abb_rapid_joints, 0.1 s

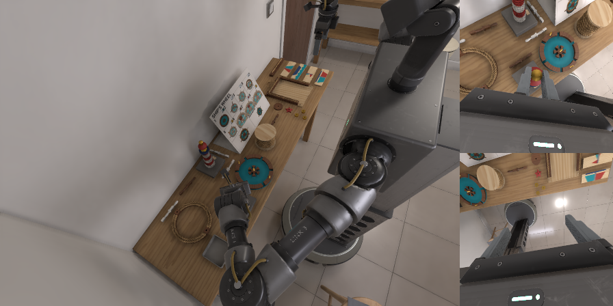R joints 156 53 -126 138 -77 39 168, 338 -347 504, 0 0 -100, 0 -100 0, 110. L joints 83 74 -104 129 -38 -15 -94, 441 311 246, 38 -42 -82, -74 -67 0, 21. Torso joints 887. Base. Camera 166 597 1118, 36 -41 -84, -87 -48 -14
T_ROB_R: MoveAbsJ [156.1,52.8,-125.6,138.1,-76.9,39.4,167.7], vmax, fine, tool0;
T_ROB_R: g_MoveTo 110.0;
T_ROB_L: MoveAbsJ [82.6,73.7,-104.5,128.5,-38.0,-15.0,-94.2], vmax, fine, tool0;
T_ROB_L: g_MoveTo 20.6;
Set_torso [887.1];
Set_base [0.0,0.0,0.0];

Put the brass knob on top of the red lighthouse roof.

T_ROB_R: MoveAbsJ [155.9,52.7,-125.7,137.8,-77.0,39.3,167.4], vmax, fine, tool0;
T_ROB_L: MoveAbsJ [82.4,73.2,-104.5,128.3,-38.0,-15.2,-94.0], vmax, fine, tool0;
T_ROB_L: g_MoveTo 10.3;
Set_base [-0.1,0.0,0.0];
